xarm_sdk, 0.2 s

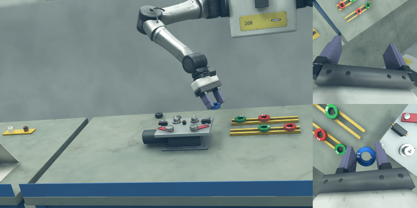R 614 -192 119, 41 40 -82, 70 -72 0, 43. L 475 154 477, 20 -47 -86, -65 -72 25, 94. Camera 2086 7 710, -90 -26 -35, -22 96 -16
right.set_servo_cartesian([613.5, -191.8, 119.0, -180.0, -35.0, 44.3])
right.set_gripper_position(386)
left.set_servo_cartesian([474.6, 153.8, 476.7, 163.9, -26.4, -34.5])
left.set_gripper_position(850)

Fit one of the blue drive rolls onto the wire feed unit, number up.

right.set_servo_cartesian([629.1, -223.8, 126.0, -180.0, -35.0, 53.3])
right.set_gripper_position(308)
left.set_servo_cartesian([474.6, 153.8, 476.9, 163.9, -26.4, -34.5])
